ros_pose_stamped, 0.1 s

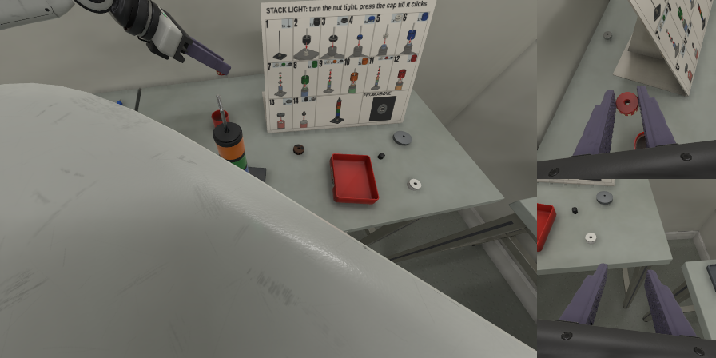R 450 -292 167, 60 38 -70, 53 -85 0, 50. L 470 426 165, 66 -26 -71, -37 -93 -1, 29. Base. Head 35 60. Camera 124 38 468, 41 29 -87, 57 -82 0
right_pose: {position: {x: 0.4500, y: -0.2918, z: 0.1672}, orientation: {x: -0.887, y: -0.253, z: -0.371, w: 0.107}}
right_gripper: {position: 0.0504}
left_pose: {position: {x: 0.4696, y: 0.4262, z: 0.1655}, orientation: {x: 0.907, y: -0.174, z: 0.376, w: 0.069}}
left_gripper: {position: 0.0293}
base: {forward: 0.0000, left: 0.0000, turn_left: 0.000}
head: {pan: 0.612, tilt: 1.048}

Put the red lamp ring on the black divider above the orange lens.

right_pose: {position: {x: 0.4501, y: -0.2917, z: 0.1667}, orientation: {x: -0.887, y: -0.253, z: -0.371, w: 0.107}}
left_pose: {position: {x: 0.4473, y: 0.4136, z: 0.1900}, orientation: {x: 0.894, y: -0.236, z: 0.369, w: 0.096}}
left_gripper: {position: 0.0256}
